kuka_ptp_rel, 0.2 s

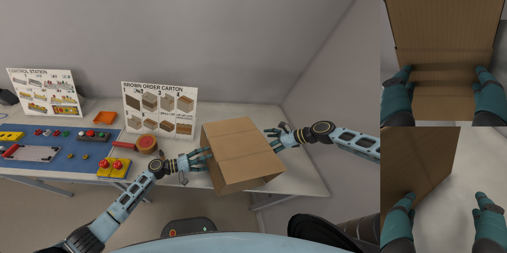R joints 83 91 -112 92 133 -43 12, 442 -429 938, 38 48 -79, 78 -63 0, 110, tips 17 -60 133, 19 66 131, -19 66 131, -19 -66 131. L joints 5 15 -40 89 112 -46 -99, 376 -110 946, 10 -99 0, -1 0 -100, 112, tips 19 67 131, 19 -66 131, -19 -66 131, -19 67 131. Torso joints 789. Base. Head -6 50. Camera 130 -11 1485, 64 -7 -77, -10 -99 0

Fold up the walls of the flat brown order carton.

R: PTP_REL {A1 1.15, A2 1.48, A3 2.37, A4 1.50, A5 -2.66, A6 -2.67, A7 3.33}
R: GRIP(111.7)
R: SET_thumb({thumb_x 0.3, thumb_y -2.9, thumb_z -1.0})
L: PTP_REL {A1 1.20, A2 2.09, A3 -1.39, A4 3.97, A5 -0.79, A6 2.41, A7 12.00}
L: SET_thumb({thumb_x 0.0, thumb_y -0.5, thumb_z 0.9})
